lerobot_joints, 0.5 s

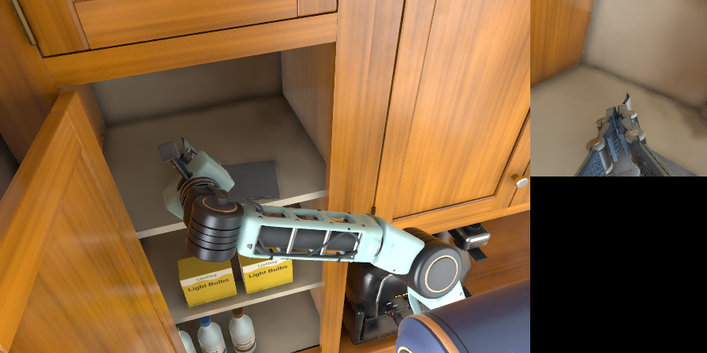R joints -25 23 75 59 -98 89 -149, 441 437 1637, 96 11 -26, 24 -80 55, 3. Torso joints 445. Camera -175 399 2070, 76 -14 -64, -24 -97 -7
{"j1.pos": -25.4, "j2.pos": 23.4, "j3.pos": 74.6, "j4.pos": 59.0, "j5.pos": -97.6, "j6.pos": 88.7, "j7.pos": -148.6, "grip.pos": 2, "t1.pos": 445.3}

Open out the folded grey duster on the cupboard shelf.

{"j1.pos": -27.1, "j2.pos": 27.2, "j3.pos": 74.2, "j4.pos": 58.8, "j5.pos": -95.0, "j6.pos": 85.1, "j7.pos": -157.8, "grip.pos": 0, "t1.pos": 445.3}
